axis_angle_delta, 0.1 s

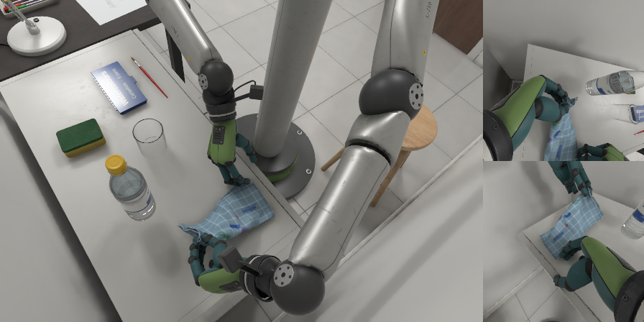R 467 245 25, -32 48 -82, 92 37 -14, 42, tips 15 19 124, 24 75 126, 6 76 126, -10 40 66, -21 39 60. L 663 318 90, -33 -79 -51, -85 2 53, 0, tips 15 -43 122, 23 -56 125, 6 -54 124, -10 -43 56, -22 -42 51. Camera 749 451 684, -38 -31 -87, -71 70 6

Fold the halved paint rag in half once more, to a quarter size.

right position: 0.0 0.1 1.9; rotation: -0.30 -0.68 0.67 5.8; gripper: 5.4; thumb: 0.0 -0.6 0.0; index: 0.0 0.6 0.0; middle: -0.1 0.6 0.0; ring: 0.1 0.0 0.0; little: 0.0 0.0 0.0
left position: 0.0 0.0 0.0; thumb: 0.1 -0.8 -0.3; index: -0.1 0.5 -0.2; middle: 0.0 0.3 -0.1; ring: 0.0 0.0 0.0; little: 0.0 0.0 0.0
